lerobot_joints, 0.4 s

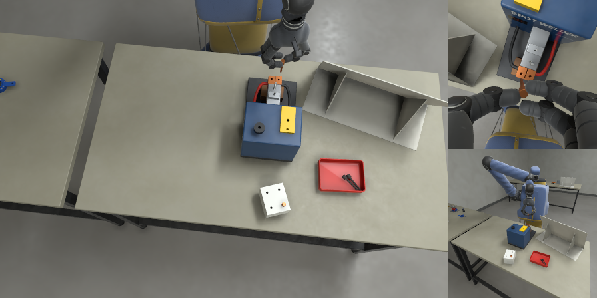R joints 138 14 -102 121 -65 39 -76, 514 88 233, 2 0 -100, 11 -99 1, 2, tips 0 -14 159, 15 13 161, -15 7 159. Torso joints 494. Base. Camera 1124 -106 1192, -32 0 -95, 3 100 -1
{"j1.pos": 138.4, "j2.pos": 14.4, "j3.pos": -102.1, "j4.pos": 120.7, "j5.pos": -65.2, "j6.pos": 39.1, "j7.pos": -76.4, "grip.pos": 1, "thumb_x.pos": 0.0, "thumb_y.pos": -13.9, "thumb_z.pos": 158.7, "index_x.pos": 15.2, "index_y.pos": 13.3, "index_z.pos": 161.0, "middle_x.pos": -15.2, "middle_y.pos": 7.1, "middle_z.pos": 158.9, "t1.pos": 494.0, "forward.pos": 0.0, "left.pos": 0.0, "turn_left.pos": 0.0}

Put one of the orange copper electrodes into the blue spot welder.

{"j1.pos": 137.6, "j2.pos": 14.5, "j3.pos": -101.5, "j4.pos": 122.1, "j5.pos": -64.6, "j6.pos": 38.6, "j7.pos": -74.7, "grip.pos": 0, "thumb_x.pos": 0.0, "thumb_y.pos": -11.7, "thumb_z.pos": 157.5, "index_x.pos": 15.2, "index_y.pos": 7.3, "index_z.pos": 157.9, "middle_x.pos": -15.2, "middle_y.pos": 7.3, "middle_z.pos": 159.1, "t1.pos": 494.5, "forward.pos": 0.0, "left.pos": 0.2, "turn_left.pos": 0.0}
